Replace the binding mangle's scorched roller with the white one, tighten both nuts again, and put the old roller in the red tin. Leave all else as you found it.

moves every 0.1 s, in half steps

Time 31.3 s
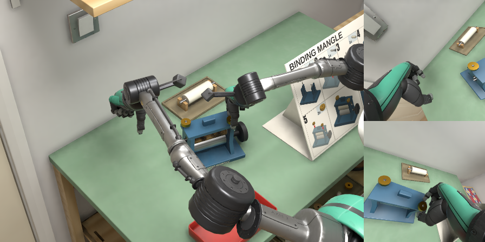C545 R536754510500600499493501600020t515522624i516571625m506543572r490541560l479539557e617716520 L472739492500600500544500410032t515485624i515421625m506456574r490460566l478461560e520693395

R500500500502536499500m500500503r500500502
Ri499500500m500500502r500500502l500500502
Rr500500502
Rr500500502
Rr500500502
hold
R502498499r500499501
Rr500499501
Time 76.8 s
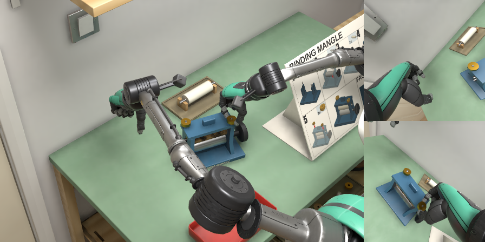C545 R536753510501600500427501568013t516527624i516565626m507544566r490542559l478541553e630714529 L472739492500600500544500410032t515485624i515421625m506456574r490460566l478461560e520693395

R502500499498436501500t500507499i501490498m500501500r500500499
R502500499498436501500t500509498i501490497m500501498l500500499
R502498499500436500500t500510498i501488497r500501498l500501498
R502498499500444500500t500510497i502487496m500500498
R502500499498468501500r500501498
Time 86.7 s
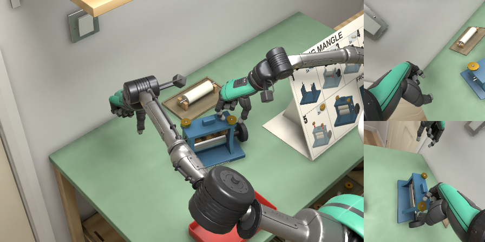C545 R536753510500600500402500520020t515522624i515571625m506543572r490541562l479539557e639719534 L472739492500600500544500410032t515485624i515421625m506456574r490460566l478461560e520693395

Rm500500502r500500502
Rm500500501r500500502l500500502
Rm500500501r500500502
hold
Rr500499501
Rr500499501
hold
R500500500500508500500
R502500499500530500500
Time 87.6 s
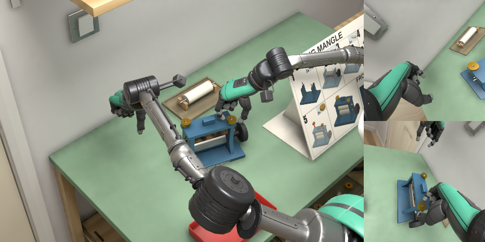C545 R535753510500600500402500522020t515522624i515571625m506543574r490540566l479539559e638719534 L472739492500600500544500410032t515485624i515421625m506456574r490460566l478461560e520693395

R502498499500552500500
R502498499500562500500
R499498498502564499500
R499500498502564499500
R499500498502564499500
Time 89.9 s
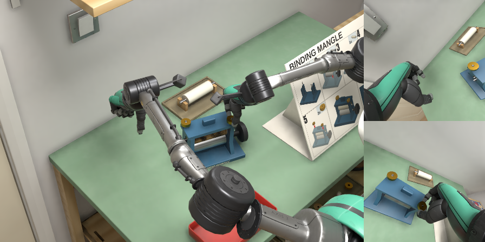C545 R536753510501600500468500595013t515527625i515566626m506543574r490540566l479539559e621712523 L472739492500600500544500410032t515485624i515421625m506456574r490460566l478461560e520693395

Rt500505499
Rt501510498i501493498m500500498r500500498l500500498
Rt501514497i502490497m500500497r500500497l501500497
Rm500500497r500500497
Rt501513497i502489497m500500497r500500497l501501497
Rm500500497r500500497
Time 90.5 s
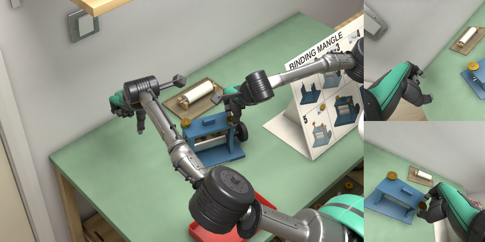C545 R536753510501600500468500595010t515529625i516565625m507544570r490540562l479540556e621712523 L472739492500600500544500410032t515485624i515421625m506456574r490460566l478461560e520693395

Rm500500497r500500497l500500498
Rm500500497r500500497l500500498
hold
Rm500500497r500501497l500501498
hold
Rm500500497l500501498
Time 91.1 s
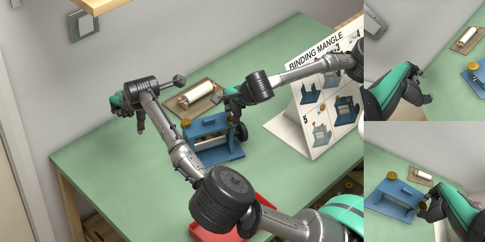C545 R536753510501600500468500595010t515529625i516565625m507544565r490541557l479541552e621712523 L472739492500600500544500410032t515485624i515421625m506456574r490460566l478461560e520693395

hold
Rm500501498r499501499l500501499
hold
hold
Rr500502499
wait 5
R500500500500496500500
R500500500498484501500
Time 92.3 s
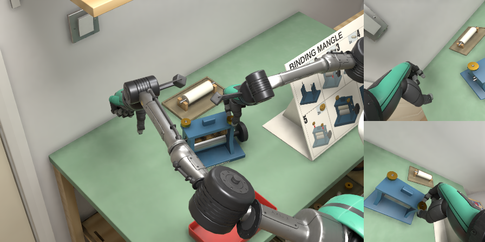C545 R536753510501600500467500594011t515529625i516565625m507545563r490543556l478542551e621712523 L472739492500600500544500410032t515485624i515421625m506456574r490460566l478461560e520693395

R500500500498474501500
R500498500500470500500
R500498500500468500500
R500500500500468500500
R500500500500468500500
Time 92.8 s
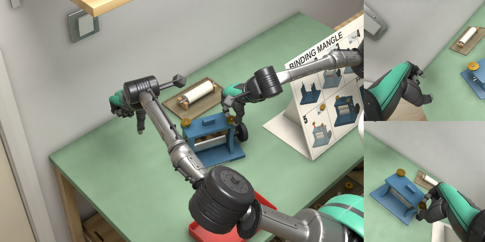C545 R536753510501600500444500583011t515529625i516565625m507545563r490543556l478542551e627713527 L472739492500600500544500410032t515485624i515421625m506456574r490460566l478461560e520693395

R500498500500468500500
R501498502498468501500
R500500500498468501500
R500500500500468500500
R500498500500468500500
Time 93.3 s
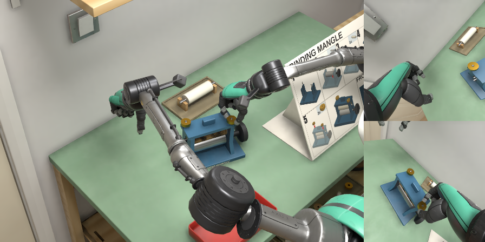C545 R536753510501600500422501563011t516529625i516565625m507545563r490543556l478542551e632715531 L472739492500600500544500410032t515485624i515421625m506456574r490460566l478461560e520693395

R500498500500470500500
R500500500498470501500
R500500500498468501500
R502498499500468500500
R500498500500468500500
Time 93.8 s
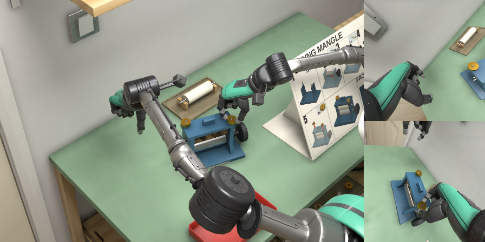C545 R536753510501600500407501538011t516529625i516565625m507545563r490543556l478542551e637717533 L472739492500600500544500410032t515485624i515421625m506456574r490460566l478461560e520693395

R500500500500468500500
R500500500498472501500
R500498500498484501500
hold
hold
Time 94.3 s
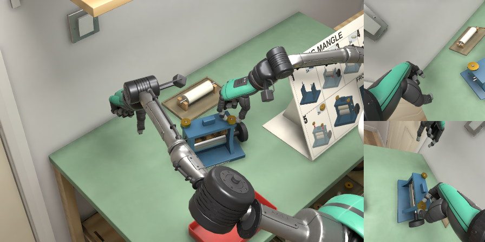C545 R536753510501600500402501520011t516529625i516565625m507545563r490543556l478542551e639719534 L472739492500600500544500410032t515485624i515421625m506456574r490460566l478461560e520693395

Rt500508498i501493498
Rt500502500i500498500
Rt500499500i500501500
Rt500499500i500501500
Rt500498500i500502500
Rt500498500i500503500
Rt500494500i500505500m500499503r500499502l500499501
Ri500503500m500499506r500496503l501497503
Rt500497500r500499505l500499504
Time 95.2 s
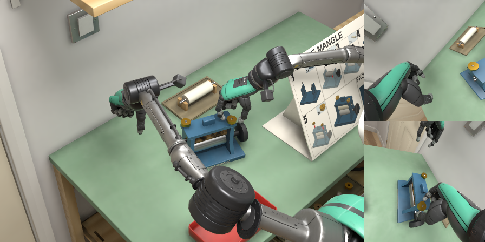C545 R536753510500600499402501520021t516522625i516571626m507543567r490540558l478540553e639719534 L472739492500600500544500410032t515485624i515421625m506456574r490460566l478461560e520693395

Rt499499499m500500506r500499504l500499503
Rm500500506r500501505l500501504
Rl501499504
Rr500501503l501499504
Rr500500502
Rt500501500
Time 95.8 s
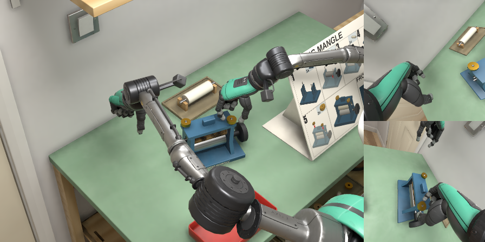C545 R536753510500600499402501520021t515521624i516571626m507543573r490541564l479539559e639719534 L472739492500600500544500410032t515485624i515421625m506456574r490460566l478461560e520693395

Rm500500501r500499501
Rr500499501
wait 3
R500500500500508500500
R500500500500530500500
R502500499502552499500
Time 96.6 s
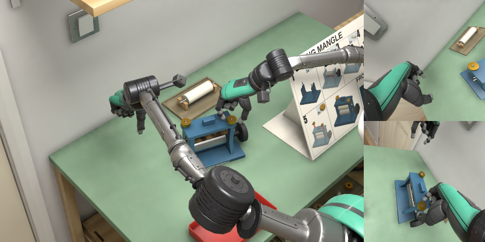C545 R536753510501600499406501534020t515522624i516571626m507543574r490540566l479539559e638718534 L472739492500600500544500410032t515485624i515421625m506456574r490460566l478461560e520693395

R501498497502562499500
R499498498500564500500
R499498498500564500500
R500500500502564499500
R500500500502564499500
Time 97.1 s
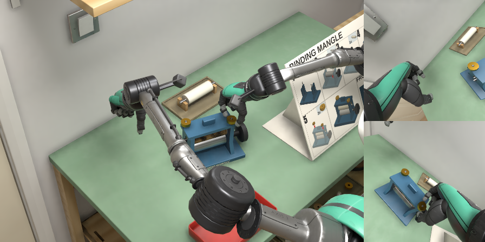C545 R536753510500600499440501580020t515522624i516571626m507543574r490540566l479539559e629714529 L472739492500600500544500410032t515485624i515421625m506456574r490460566l478461560e520693395

R500498500502562499500
R500498500502554499500
R499500498500532500500
R499500498500512500500
hold
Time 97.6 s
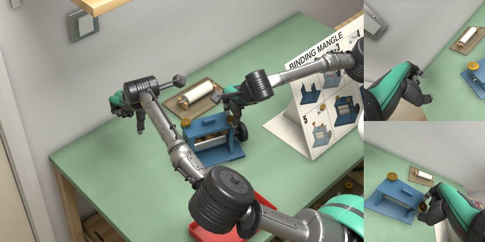C545 R535753510500600499468501595020t515522624i516571626m507543574r490540566l479539559e621712523 L472739492500600500544500410032t515485624i515421625m506456574r490460566l478461560e520693395

R503498501
hold
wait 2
Rt500503500i499496500
Rt500504500i499495500
Rt500504500i500494500
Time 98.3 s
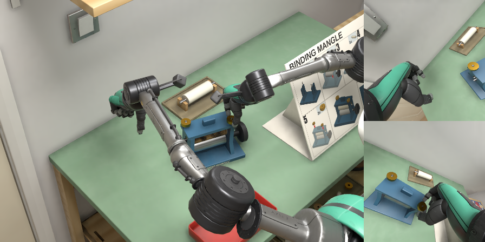C545 R536753510500600499468501595016t515525624i515568626m507543574r490540566l479539559e621712523 L472739492500600500544500410032t515485624i515421625m506456574r490460566l478461560e520693395

Rt500504500i501494500
Rt500501500i501494500
Rt500502500i500496499
Rt501506498i501492497m500500498r500500498l500500498
Rt501511497i502488496m500500497r500500497
Rm500500497r500500497l501500497
Rt501511498m500500497r500500497
Rm500500497r500500497l501501497
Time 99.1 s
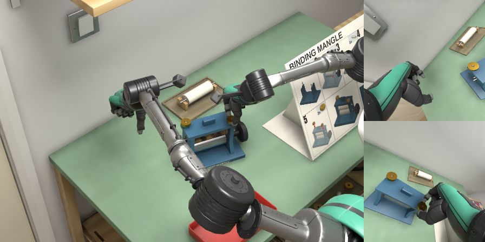C545 R536753510500600499468501595012t515527624i516564625m507544571r490540563l479539556e621712523 L472739492500600500544500410032t515485624i515421625m506456574r490460566l478461560e520693395

Rm500500497r500500497
Rm500500497r500500497l500500498
Rm500500497r500501497l500500498
hold
Rm500500497r500501498l500501498
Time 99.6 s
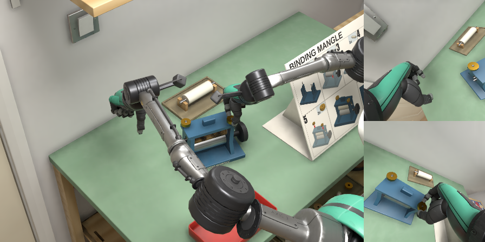C545 R536753510500600499468501595012t515527624i516564625m507544566r490541558l479540553e621712523 L472739492500600500544500410032t515485624i515421625m506456574r490460566l478461560e520693395

hold
hold
Rm500501498r499501499l500501499
hold
hold
Rr500501499
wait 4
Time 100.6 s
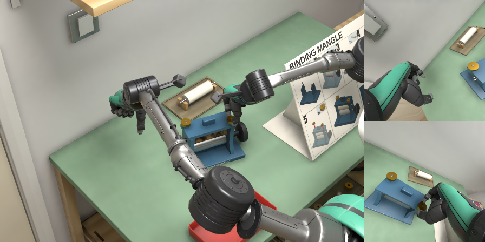C545 R536753510500600499468501595012t515527624i516564625m507545563r490543556l478541551e621712523 L472739492500600500544500410032t515485624i515421625m506456574r490460566l478461560e520693395

R502500499500492500500
R500500500500470500500
R500500500500448500500
R502500499500438500500
R502500499500436500500
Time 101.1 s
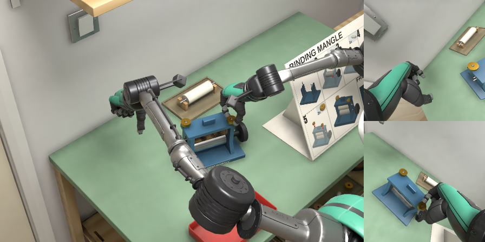C545 R536753510501600500436500576012t516528624i516564625m507545563r490543556l478541551e628713528 L472739492500600500544500410032t515485624i515421625m506456574r490460566l478461560e520693395

R500500500498436501500
R500498500498436501500
R502498499498436501500
R502500499500436500500t498510498i501488497
R500500500500444500500
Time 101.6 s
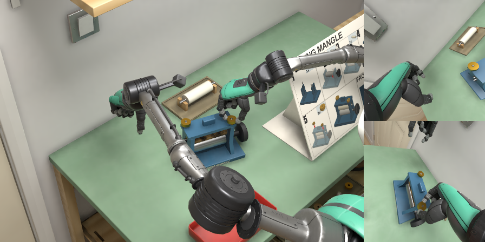C545 R535753510501600500404501528012t516528624i515564625m507545563r490543556l478541551e637717533 L472739492500600500544500410032t515485624i515421625m506456574r490460566l478461560e520693395

R500500500498468501500
R501500502498490501500
hold
hold
R500500500
R500498500
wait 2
R502496499
hold
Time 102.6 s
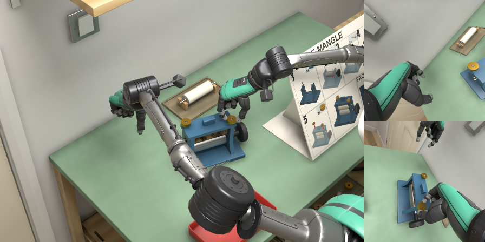C545 R535753510501600499402501520012t516528625i515564626m507545562r490543556l478541551e638719534 L472739492500600500544500410032t515485624i515421625m506456574r490460566l478461560e520693395

hold
R500498500t498510497i502488496
hold
hold
R502498499
hold
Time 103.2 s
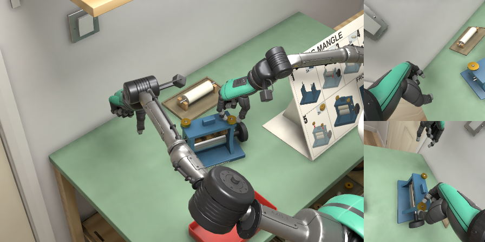C545 R535753510501600499402501520012t515527624i515564625m507545562r490543556l478541551e638719534 L472739492500600500544500410032t515485624i515421625m506456574r490460566l478461560e520693395

hold
hold
hold
hold
Rt501510497i502489497
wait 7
Rt500506499i501493498
Rt500501500i500499500
Rt500499500i500501500
Rt500499500i500501500
Rt500498500i500502500
R500500500t500497500i500502500
Rt500496500i500505500m500499503r500499502l500499501
Rt500498500m500499507r500499504l500499503
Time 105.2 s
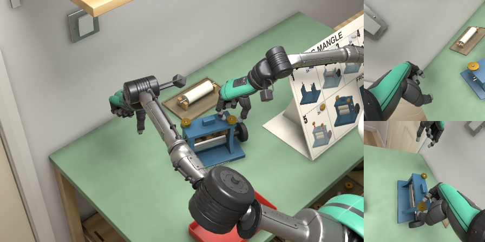C545 R535753510501600499402501520019t515523624i515569626m507544564r490542557l478541551e638719534 L472739492500600500544500410032t515485624i515421625m506456574r490460566l478461560e520693395

Rm499499509r500497505l501497504
Rr500499506l501499505
Rm500500504l500500504
Rr500501503l500500502
Rm500500502r500500502l500500502
Rr500500502l500500502
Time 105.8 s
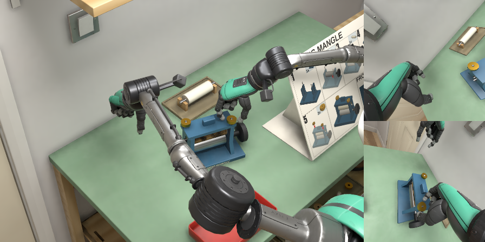C545 R535753510501600499402501520020t515522624i515572626m506543574r490540565l479539558e638719534 L472739492500600500544500410032t515485624i515421625m506456574r490460566l478461560e520693395

hold
hold
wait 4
R502500499500510500500
R502500499500534500500
R502498499500554500500
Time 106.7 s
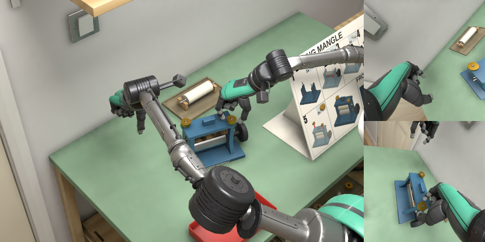C545 R536753510501600499406501535020t515522624i515572626m506543574r490541566l478539559e638718534 L472739492500600500544500410032t515485624i515421625m506456574r490460566l478461560e520693395

R502498499502562499500
R499500498502564499500
R500500500502564499500
R500498500500564500500
R500498500500564500500
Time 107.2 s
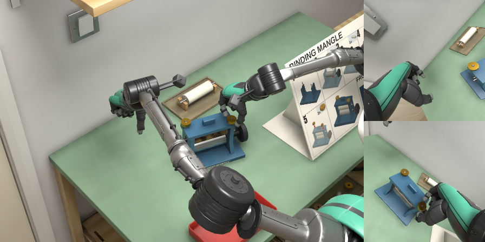C545 R536753510500600499441501581020t515522624i515572626m506543574r490541566l478539559e629713528 L472739492500600500544500410032t515485624i515421625m506456574r490460566l478461560e520693395

R500500500502562499500
R502500499502552499500
R501498497502530499500
hold
hold
